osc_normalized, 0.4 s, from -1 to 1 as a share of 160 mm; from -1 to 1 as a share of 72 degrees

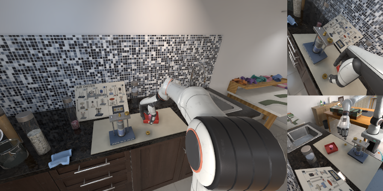R 617 -27 129, -1 1 -100, 85 53 0, 23, tips 21 35 177, 21 98 178, 9 61 106, -15 57 94, -31 55 85. Camera 30 135 618, 86 -20 -46, -23 -97 0

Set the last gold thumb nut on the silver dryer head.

[-0.007, -0.024, -0.246, -0.004, 0.002, -0.208, 0.66, 0.000, 0.000, 0.000, 0.000, 0.000, 0.000, 0.000, 0.000, 0.000, 0.000, 0.000, 0.000, 0.000, 0.000, 0.000]
